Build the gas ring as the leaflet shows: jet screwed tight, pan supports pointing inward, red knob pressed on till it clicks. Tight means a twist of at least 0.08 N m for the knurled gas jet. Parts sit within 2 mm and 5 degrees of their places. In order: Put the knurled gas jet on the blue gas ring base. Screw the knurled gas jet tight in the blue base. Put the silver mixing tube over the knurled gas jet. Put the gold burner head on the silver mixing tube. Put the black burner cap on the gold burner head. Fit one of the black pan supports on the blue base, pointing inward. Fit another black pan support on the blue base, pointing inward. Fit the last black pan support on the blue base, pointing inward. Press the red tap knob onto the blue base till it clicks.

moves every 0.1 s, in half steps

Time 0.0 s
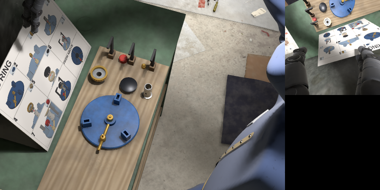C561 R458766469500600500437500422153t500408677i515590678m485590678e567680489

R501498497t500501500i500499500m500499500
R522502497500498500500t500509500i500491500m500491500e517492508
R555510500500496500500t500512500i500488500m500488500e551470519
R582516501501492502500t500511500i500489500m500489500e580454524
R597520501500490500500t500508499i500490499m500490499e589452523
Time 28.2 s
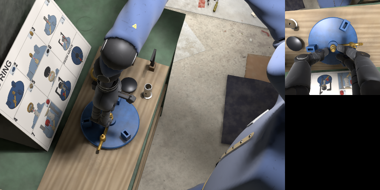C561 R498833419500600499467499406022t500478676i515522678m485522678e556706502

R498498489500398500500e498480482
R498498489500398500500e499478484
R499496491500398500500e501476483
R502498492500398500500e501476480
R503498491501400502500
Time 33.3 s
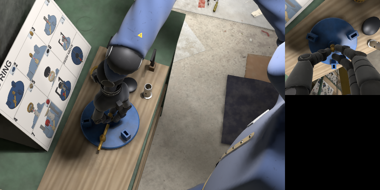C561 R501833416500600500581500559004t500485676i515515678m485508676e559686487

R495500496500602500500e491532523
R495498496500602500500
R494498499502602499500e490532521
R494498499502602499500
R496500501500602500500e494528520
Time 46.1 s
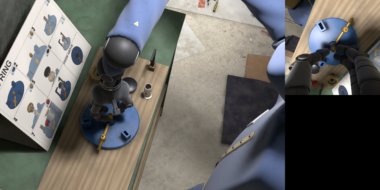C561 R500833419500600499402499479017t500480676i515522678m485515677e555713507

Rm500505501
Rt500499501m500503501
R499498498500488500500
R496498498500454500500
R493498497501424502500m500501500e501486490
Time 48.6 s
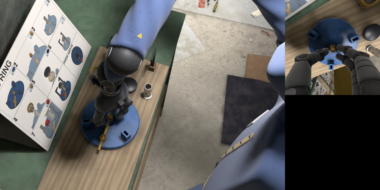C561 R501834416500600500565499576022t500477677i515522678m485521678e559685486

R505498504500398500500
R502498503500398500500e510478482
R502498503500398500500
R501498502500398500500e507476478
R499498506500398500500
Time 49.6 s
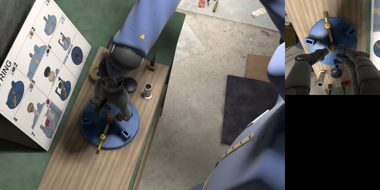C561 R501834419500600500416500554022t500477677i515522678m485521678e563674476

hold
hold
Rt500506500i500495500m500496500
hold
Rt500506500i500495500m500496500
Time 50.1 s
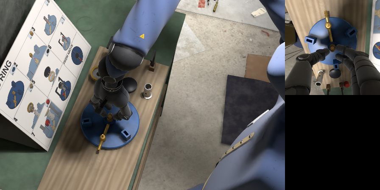C561 R501834419500600500415500552015t500481677i515519678m485519678e563674476

Rt500505500i500495500m500495500
Rt500501500i500495500
Rt500502499i500499500m500499500
R501498497t500505498i500498499m500500499
Rt500508497i500496498m500498499
R501498497500510500500t500507497
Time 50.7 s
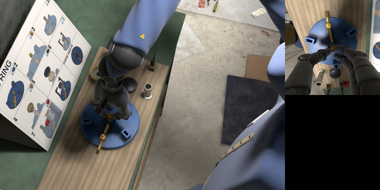C561 R501834419500600500415500552009t500484677i515516678m485515677e563674476

R501498494500546500500i500495498
R503498493500580500500t500506498e493518522
R503498493500598500500t500507498i500494498m500498500
R502498492500602500500t500508497m500498499
R502498492502602499500i500493498e492528524
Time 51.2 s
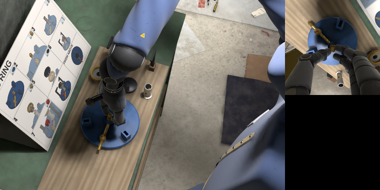C561 R502834418500600500465500594006t500485677i515515678m485512677e561678481

R500498493502602499500
R497498492500602500500e491524520
R497498492500604500500
R496498493500604500500
R494498494502604499500e490530521
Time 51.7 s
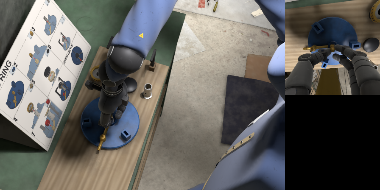C561 R502834416500600500553500585006t500485677i515515678m485511676e559685487

R494498494502604499500e489528517
R492498495503602501500e489528519
R492498498501602502500e491530523
R493498500500602500500
R494496499500604500500
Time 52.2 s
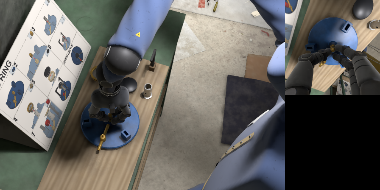C561 R500834416500600500600500509005t500486676i515516679m485511676e557692491

R496496501502602499500e494528520
R495498503502602499500
R497498502500602500500e496528519
R498498504500602500500
R498498504500600500500
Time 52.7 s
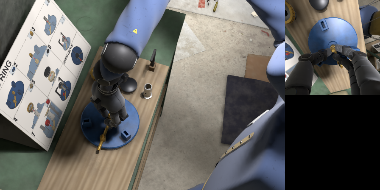C561 R499834417500600499567499426005t500486676i515516679m485511676e556699497

R501498504502602499500e496528519
R501496504502602499500
R502498503502602499500t500506498i500491496e498524518
R502498503500602500500
R504498502500602500500e500526519
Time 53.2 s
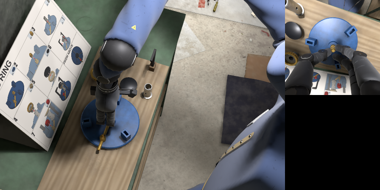C561 R498834418500600499481499402005t500486676i515516678m485511676e555706502

R504498502500600500500
R504498502502602499500
R504500499502600499500e497524514
R504500499500578500500
R503498498500542500500
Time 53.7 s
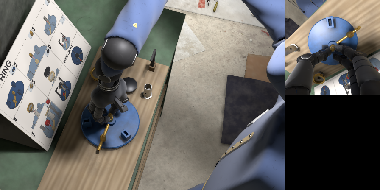C561 R499834420500600500413499450005t500486676i515516678m485511676e555712506

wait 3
Rt500503499i500496499
Rt500501500i500499500
Rt500498500i500502500m500502500
Rt500497500i500503500m500503500
Rt500496499i500504499m500505500
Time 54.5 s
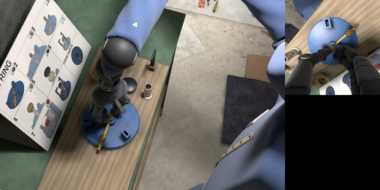C561 R500834419500600500411500455009t500484677i515518678m485512676e555712506

Rt500493500i500506500m500507501
Rt500494500i500503500
Rm500505501
Rm500504501
hold
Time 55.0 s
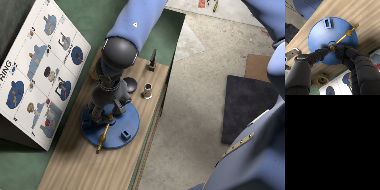C561 R500834419500600500411500455022t500477677i515522678m485520677e555712506

R498498497500480500500m500502501
R497498495500446500500e501488494
R496498493501420502500
R495498492501412502500
R497498492500430500500e499488491
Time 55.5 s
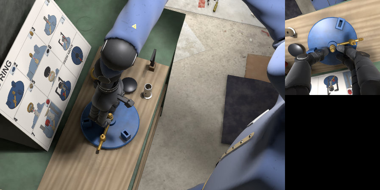C561 R499834419499600500449499414023t500477677i515522678m485522678e555709504

R499498496500464500500
hold
hold
hold
Rt500517496i500483494
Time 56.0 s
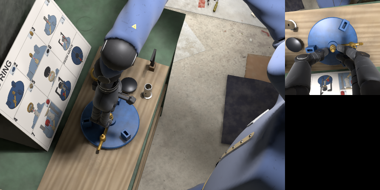C561 R499834419499600499457499410023t500477677i515522678m485522678e555708503

hold
Rt500517496i500483493
Rt500518494i500484492
Rt500519493i500484493
hold
R499498496i500482492
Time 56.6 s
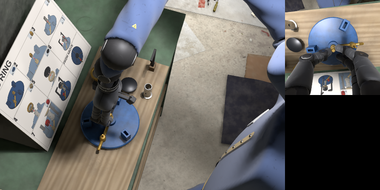C561 R499834419499600500456499410009t500488676i515517676m485522678e555708503

hold
hold
R499498496500516500500
R499498496500530500500
R501498497500538500500
R501498497500540500500
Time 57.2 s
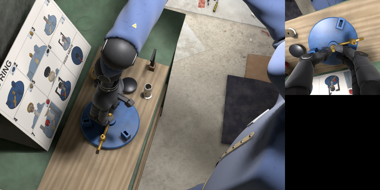C561 R499834419500600500439500421009t500488676i515516676m485522678e555709504

R501498497500540500500e503508508
R501498497500538500500
R501498497500490500500
hold
hold
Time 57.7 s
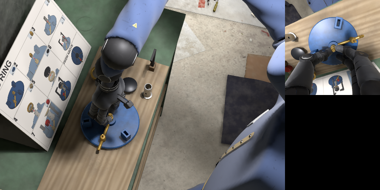C561 R499834419500600500434500425009t500488676i515517676m485522678e555710504

hold
hold
R501498497500518500500
R501498497500534500500
R501498497500540500500
R502498496500538500500
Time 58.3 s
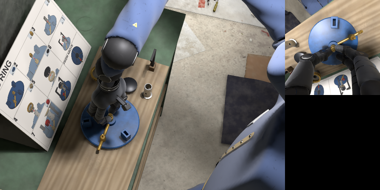C561 R499834420500600500422500438008t500489676i515517676m485522678e555711505

R502498496500526500500
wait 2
Rt500512495i500486494
Rt500504498i500495498
Rt500499500i500501500m500501500
Rt500498500i500502500m500503500
Rt500497500i500503500m500504500
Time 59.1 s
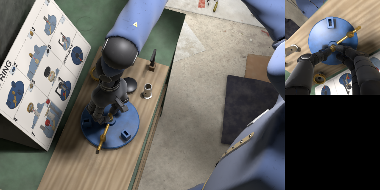C561 R500834420499600500415499447012t500486677i515518677m485522678e555712506

Rt500497500i500504500m500505500
Rt500484500i500512501m500509500
Rt500482499i500509501m500506500
Rt500487499i500505501m500502500
Rt500497500m500498500
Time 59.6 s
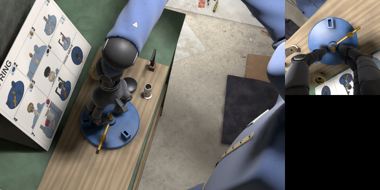C561 R500834419500600500415499447038t500469676i515528677m485531678e555712506

R499494498
R499472498
R502448499
R510444505e527460501
R524458515e540446503
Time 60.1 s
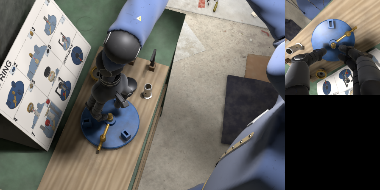C561 R500826420499600500415499447036t500470677i515528678m485528678e559707506

R547476536e560444518
R573484553e576466543
R587490563e587488563
R590496565e589502566
R585502561501500497500e584506562
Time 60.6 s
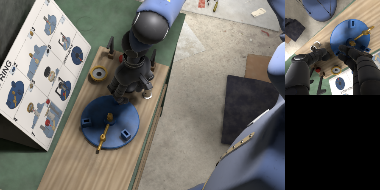C561 R518822434499600500415499447036t500470677i515528678m485528678e579699517

R578506557e577510555
R555512540
R533516524
R513518508
R501514502
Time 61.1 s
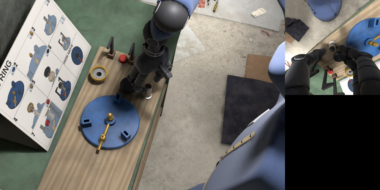C561 R531826444500600500415499447036t500470677i515528678m485528678e590702526

R499508498
hold
hold
hold
R502518499
R503536501
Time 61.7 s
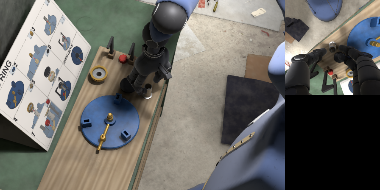C561 R531828444500600500415500447036t500470677i515528678m485528678e589703527

R503540501
R502526499
R501516497501498502500
R501510497e498504501
hold
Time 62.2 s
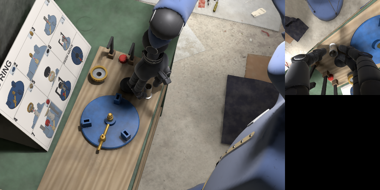C561 R531836445500600500416500446036t500470677i515528678m485528678e586708528

hold
hold
Rt500504500i500497500m500496500
Rt500505500i500496500m500495500
Rt500505500
Rt500505500i500496500m500495500
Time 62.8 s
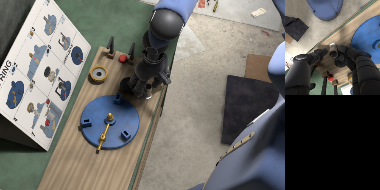C561 R531836445500600500416500446028t500475677i515525678m485524678e586708528

Rt500505500i500496500m500495500
Rt500505500i500496500m500495500
Rt500505500i500496500m500495500
Rt500501500i500496500m500495500
Ri500501500m500499500
Rt500505498i500498499m500497499
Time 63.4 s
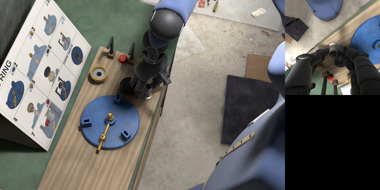C561 R531836445500600500416500446018t500479677i515520678m485518678e586708528

Rt500510496i500495498m500495497
Rt500511496i500493498m500493497
Rt500508497i500494498m500495498
R499492496m500494498
R493462493
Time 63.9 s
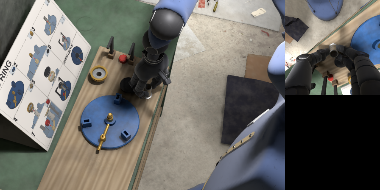C561 R531836445500600500416500446015t500482676i515520678m485518678e586707528

R484428487
R465416468t500508497i500493498m500493498
R444422448t500509497i500492498e473454455
R427442433499500498500t500510496i500491497m500492497e448464443
R419458427e436474439
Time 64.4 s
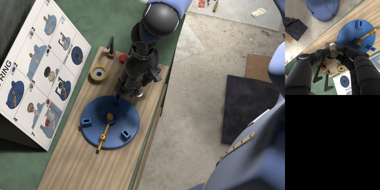C561 R520818435500600500416500446015t500482676i515520678m485518678e582696518

R416476426498500501500e427490440
R420486428e430500443
R436500442e440510456
R454510456e453514469
R476514475e472514487
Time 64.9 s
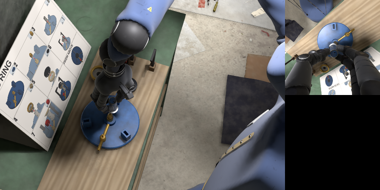C561 R503816420500600499415500447014t500482676i515520678m485517677e564695503

R492514488e488514500
R502508496e499508506
R503502498498500501500
hold
hold
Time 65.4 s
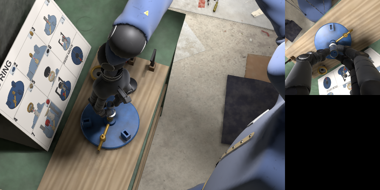C561 R501818418499600498415499447014t500482676i515520678m485517677e563697503

hold
R499500496
R499504496498500501500
R499506496497500502500
R502506496497500502500
R502506496
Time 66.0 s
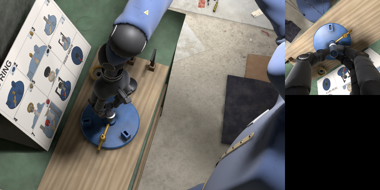C561 R501820418498600497416497447014t500482676i515520678m485517677e563699504

R499504496
R499504496
R501504497
R501506497
R501508497
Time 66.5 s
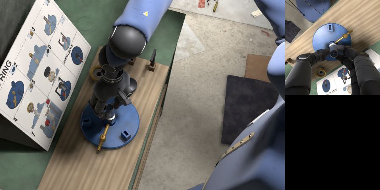C561 R501822418498600496416496447014t500482676i515520678m485517677e562700505

R501510497
R501510497
R501510497
R501508497
R501508497
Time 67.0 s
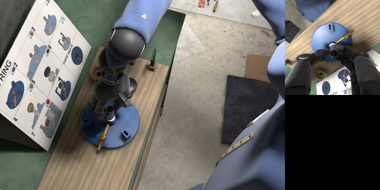C561 R501825418498600496416496447014t500482676i515520678m485517677e561702505

R501508497
R501510497
R501510497
R501510497
R501508497
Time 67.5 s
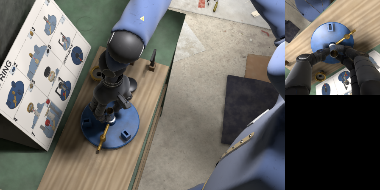C561 R501828418498600497416497447014t500482676i515520678m485517677e560704505

R499506496
R501504494
R501504494e499502503
Re499504503
R501502497
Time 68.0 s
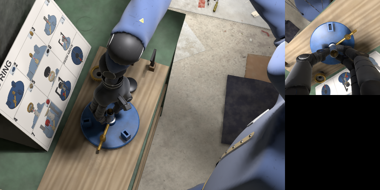C561 R501829418498600497416497447014t500482676i515520678m485517677e559705505

hold
R501498497
hold
R499498496t500509497i500490496m500494498
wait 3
Rt500507498i500494498m500496499
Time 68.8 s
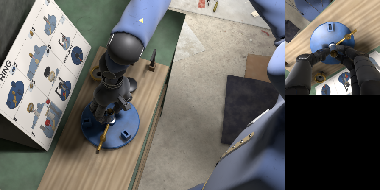C561 R501829418498600497416497447014t500482676i515519677m485517677e559705505

Rt500502499i500498499m500499499
Rt500499500i500501500m500501500
Rt500498500i500502500m500502500
Rt500497500i500504500m500504500
Rt500495500i500505500m500505500
Rt500485500i500513500m500514500
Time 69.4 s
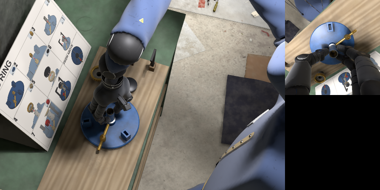C561 R501829418498600496416496447022t500477676i515523678m485521677e559705505

Rt500479500i500520501m500521501
Rt500479500i500520501m500521501
Ri500513500
Rm500507500
hold
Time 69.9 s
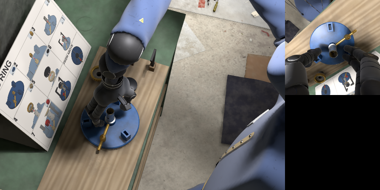C561 R501829418498600496416496447068t500454676i515545678m485544678e559705505

R501494497
R500480500m500501500
R497466509
R489468538
R480480568502502499500
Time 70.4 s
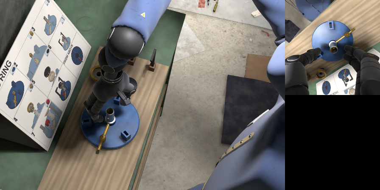C561 R500824421498600497416496446070t500453676i515545678m485545678e563703507

R474494589e536500534
R471500595504502499500
R472502597504502499500
R474506596504504499500
R475512590e524512525
